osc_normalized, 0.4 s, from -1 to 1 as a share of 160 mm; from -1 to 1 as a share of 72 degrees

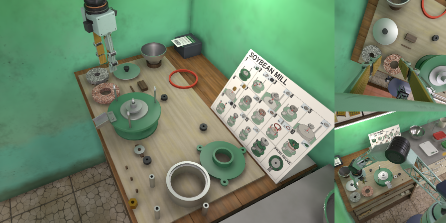R 651 516 155, 0 -1 -100, 28 -96 1, 70. Base. Camera 463 -462 835, 31 62 -72, 90 -44 0

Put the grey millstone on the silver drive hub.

[-0.161, 0.372, -0.330, 0.001, -0.003, 0.292, -0.46, 0.000, 0.002, 0.000]
